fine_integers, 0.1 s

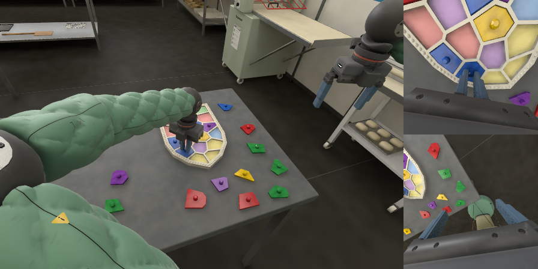R 638 69 307, 0 0 -100, 0 -100 0, 110. L 702 484 34, 0 0 -100, -46 -89 0, 13. Base. Camera 177 482 615, 72 -7 -69, -3 -100 8
63838,6864,30673,31391,0,-31,11000,70245,48419,3427,-30503,7353,-4,1307,0,0,0

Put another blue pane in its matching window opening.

63816,6855,30690,31392,-1,-26,11000,70222,48358,3428,-30499,7354,-2,3207,3,-3,1
